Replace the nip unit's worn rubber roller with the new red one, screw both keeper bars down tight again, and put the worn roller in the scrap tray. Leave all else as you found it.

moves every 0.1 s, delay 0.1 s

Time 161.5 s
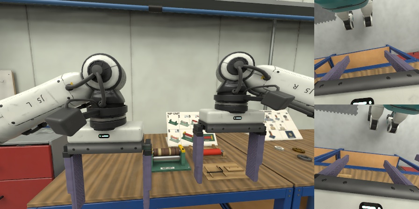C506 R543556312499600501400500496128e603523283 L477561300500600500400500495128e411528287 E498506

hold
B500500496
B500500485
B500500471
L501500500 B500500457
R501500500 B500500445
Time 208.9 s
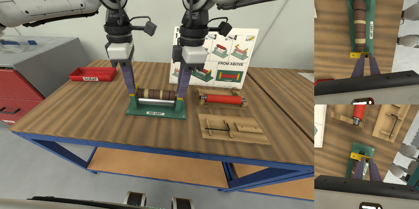C546 R523568326499600500485500401017e576488275 L476568331500600500486500401017e410509295 E506546

R500499500500514500500 L500499500500514500500
R500500500
L500501499499501500500
R500500501500500500500
hold
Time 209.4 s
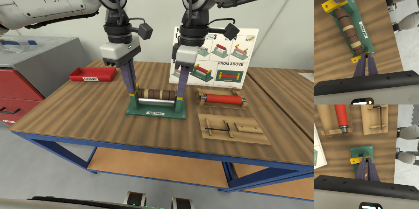C546 R523568326498600500465499407009e575487274 L476568331500600500465500406009e410510295 E506546

hold
hold
R500500501500477500500 L499501499500477501500
R500499501500455500500 L499501500500455500500
R500500501500448500500 L499501500499448500500e501491496
R500500501501447500500 L499500499499446500500
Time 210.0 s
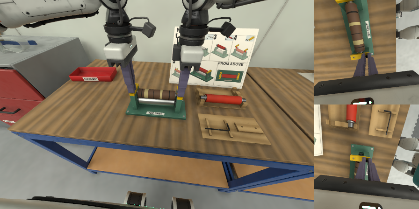C546 R523568326499600499508499400009e578491277 L476567332500600500507500400009e410507294 E506546

R500500501501447501500 L499500499500446501500
R500499501500447501500 L499501499500447501500
R500500501500448500500e505509505 L499501499500446500500e503489495
R500500500501448500500 L499501499499446500500
R500500500501447500500 L499501499499446500500
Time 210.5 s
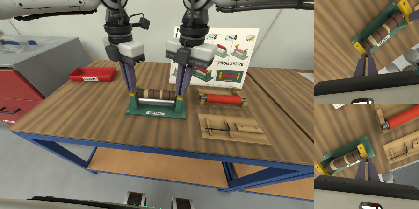C546 R523568327500600498589499454009e582497280 L476567332501600501589500454009e412502292 E506546

R500500500500447500500 L500501499499446501500
R500499500500447500500 L500501499500447501500e506487494
R500499500500447500500 L500501498500447501500
R500500500500447500500 L500501498500446500500
R500500500500447500500e502508504 L500501499500446500500
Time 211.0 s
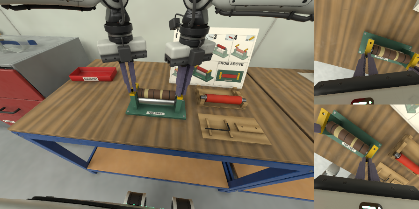C546 R523568327501600500586499551009e584504283 L475567332500600501586500551009e414496289 E506546

R500500500500447500500 L500501499499447500500
R501500500500448500500 L501500499499447500500
R501501500499448500500 L501500499500446500500e508486492
R501500500500450499500 L501500499500450500500
R500499500500467500500 L501499500500468500500
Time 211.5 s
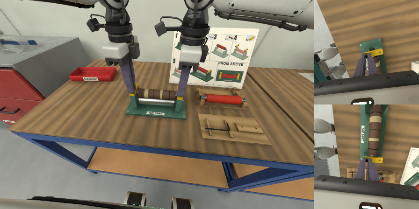C546 R523568327501600500502500600009e585509285 L475567332500600500502500600009e418490285 E506546

R500498500500486500500 L501499500500486500500
L501499500500495500500
hold
hold
R500500500500500500540 L501499500500501499540
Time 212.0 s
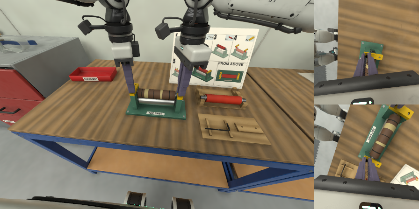C546 R522567327501600501481499598009e585509285 L475567332499600500480500598009e419489285 E506546

R500500500500500500540 L501499500500501499540
R500500500500500500540 L501499500500500500540
R500500500500500500540 L501499500500500500540
R500500500500500500540 L500500500500500500540
R500500500500500500539 L499500500500500500540
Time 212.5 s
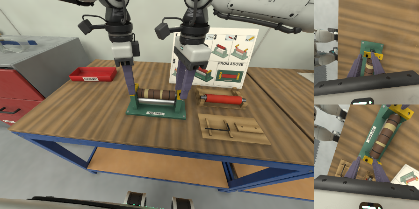C546 R522567327501600501481499598049e585509285 L475567332500600500480500598049e418489285 E506546

L499500500500500500539
hold
hold
hold
R500500500500502500500 L500500500500502500500
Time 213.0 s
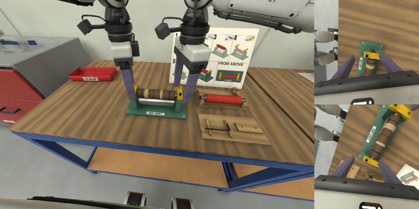C546 R522567327501600501481499598088e585509285 L475567332500600500480500598088e418489285 E506546

R500500500500506500500 L500500500500507500500
R500500503500512500500 L500500503500512500500
R501500508500518500500 L501500508500517500500
R501501512500518500500 L502501512500518500500
R501504514500512500500 L502503514500513500500
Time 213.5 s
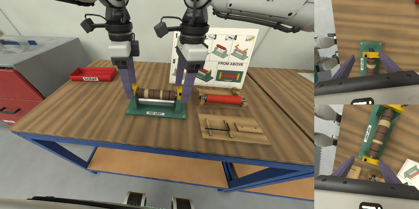C546 R523567330501600500502499600088e583509286 L476567334500600500501500600088e419492287 E506546

R501508511500507500500 L501507511500507500500
R501511505 L501510506
R500509501500500500472 L500509502501501500472
Re500498499 L500505500
R500501500
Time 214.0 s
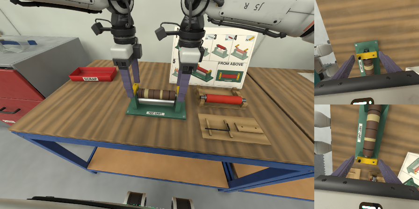C546 R523572333501600500511500599088e582510287 L476571338500600500512500599088e420494290 E506546

hold
hold
L500500500
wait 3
R500497500 L500497500
R500493500 L500494500
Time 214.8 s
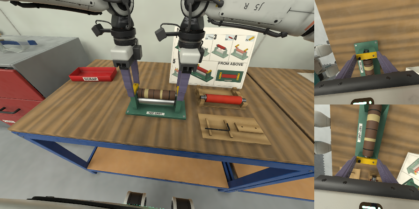C546 R523571333501600500511500599073e582510287 L476571338500600500511500599074e420494289 E506546

R500493500 L500493500
R500496500
R499498500 L500498500
R499498500 L500497500
R500498499 L500496500
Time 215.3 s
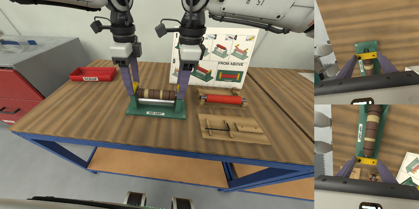C546 R523569333501600500511500599073e582509286 L476569338500600500511500599074e420493289 E506546

R501496499 L500496500
R500491500 L500492499
R499487499 L500487496
R498486489 L499485488
R496488478 L498488477
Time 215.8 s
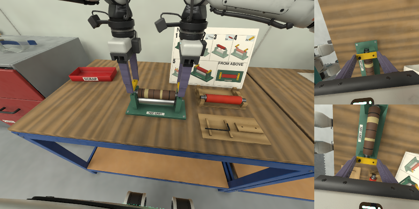C546 R523565332501600500511500599073e582507285 L476564337500600501511499599074e419491287 E506546

R496492465 L497493464e484487482
R496498456 L495499454e480488479
R495506453 L494506452e479492480
R495515456 L495514456e482496485
R496528467 L497527468e489502495
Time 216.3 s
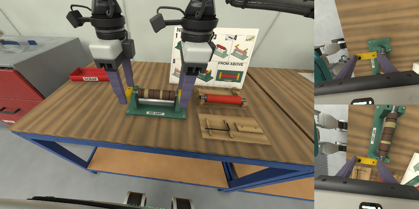C546 R521564311502600501511499599073e590504281 L474564315500600502511498599074e409486277 E506546

R497540479 L498539481e495507504
R498548490 L498547492e500511512
R498548496 L498547498e503512515
R499539499 L498539500e504511513
R501529500 L499528500e504508509
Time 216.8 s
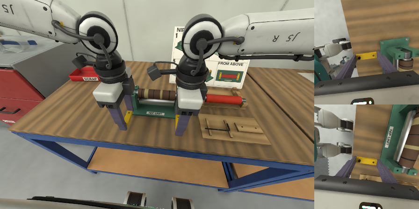C546 R519588303502600500511500599073e592513284 L472587308500600500511500599074e409491282 E506546

R501519499 L500518500
R501512500500500500514 L500512500500500500514
R501506500 L500507500
R500502500 L500503500
hold
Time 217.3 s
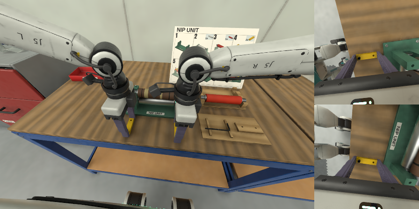C546 R520595303502600500511500599088e592516285 L472595308500600500511500599088e410493285 E506546

hold
hold
R501493500 L501495500
R502485500 L501490500
R503472500 L501480499
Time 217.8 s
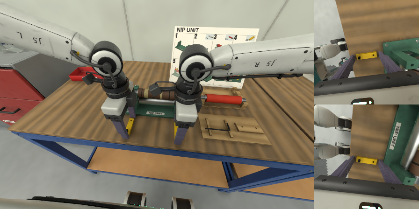C546 R520592303501600500511500599087e592514284 L472593308500600500511500599088e410492284 E506546

R506463502500500500503 L502471499
R514464507e510484488 L502464500
R524472514500501500494 L503460501
R533483522 L504458501
R540493526500500500488 L505460503500500500496
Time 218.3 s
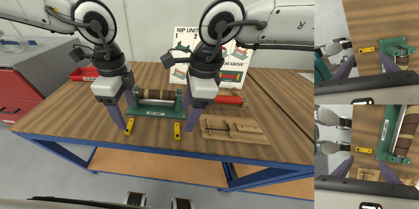C546 R530576309501600500512500599090e600509278 L474573308500600500511500599088e408487278 E506546

R543498527 L511467510
R542499527500500499496 L517476517499500500491
R542499528 L523487524
R542499529500500499496 L527494529500500500485
R541499529 L530498531
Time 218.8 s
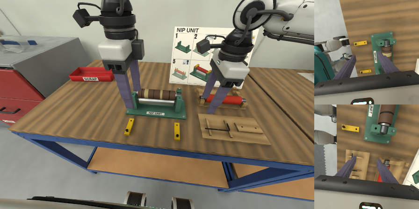C546 R554575325501600500511500599071e609515273 L484561318500600499511501599073e419486282 E506546

R541498528501500499497e506502495 L530499532501500500495
R542498528e504502497 L528500531
R541499527e502504500 L525502528
R533505522e500505502 L518508521
R522509516 L511512513
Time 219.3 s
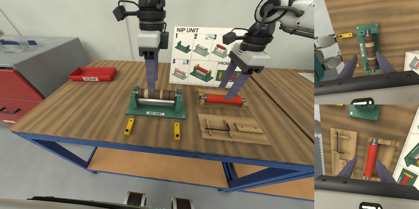C546 R575575339501600500511500599068e611517273 L498562333500600499511501599068e437491290 E506546

R511511509 L505512507
R504512504501500500503 L502511503501500500503
R501508501 L501506500
L500502500
hold
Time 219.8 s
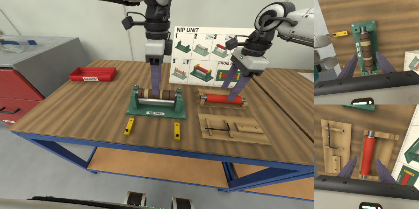C546 R579580342501600500511499599068e611519273 L500566335500600500511500599068e439493292 E506546

R500500500500500500503 L500500500500500500503
R500500500500500500495 L500500499500500500495
hold
hold
L500500500500500500505
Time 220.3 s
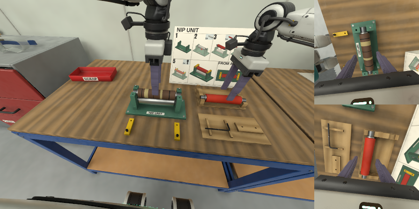C546 R579580342501600501511499599066e611519273 L500566335500600500511500599066e439493292 E506546

hold
R500501500 L500501501
R499505501 L500506501
R499512502 L500512501
R499519502 L500518501
R499524501 L500522502500499499500
